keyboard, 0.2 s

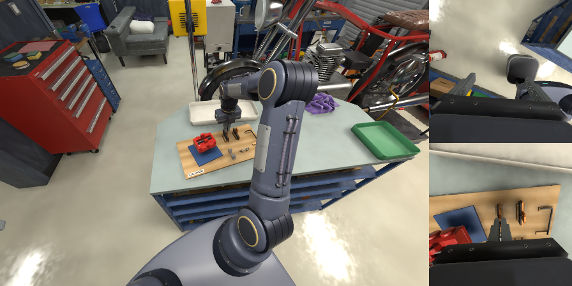R 60 573 551, 0 100 0, 94 0 34, 3. L -510 372 48, 0 100 0, 87 0 50, 110. Base. Head -30 51. Camera 658, 0 78 63, 100 0 0

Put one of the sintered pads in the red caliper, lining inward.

R> r33 e6 x3
